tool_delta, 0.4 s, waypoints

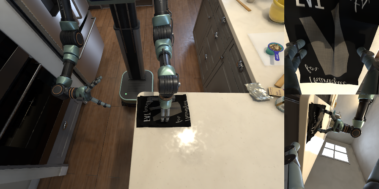R -234 556 300, 99 8 -10, 11 -94 33, 126, tips 0 -78 144, 12 104 128, -12 103 128. L 62 648 257, 0 100 -2, 3 2 100, 109, tips 0 64 145, 12 -63 147, -12 -62 147. Camera 1586, -8 88 47, 100 9 0

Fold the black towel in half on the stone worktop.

R500500500t500500501i500500500m500500500 L500500506500500500501t500500500i500499500m500500500
